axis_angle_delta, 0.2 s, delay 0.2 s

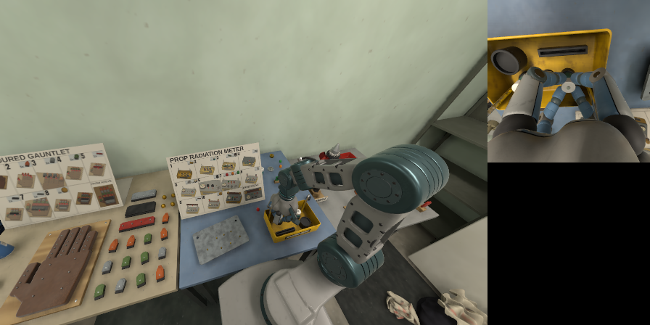R 338 -108 54, 0 0 -100, 74 68 1, 19, tips 0 -19 156, 18 0 157, 0 19 157, -20 0 157. Base. Camera 20 142 721, 71 -19 -68, -25 -97 0

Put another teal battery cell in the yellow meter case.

position: 0.0 0.0 0.2; gripper: 2.1; thumb: 0.0 -0.2 0.0; index: 0.2 0.0 0.0; middle: 0.0 0.2 0.0; ring: -0.2 0.0 0.0
base: 0.0 0.0 0.0
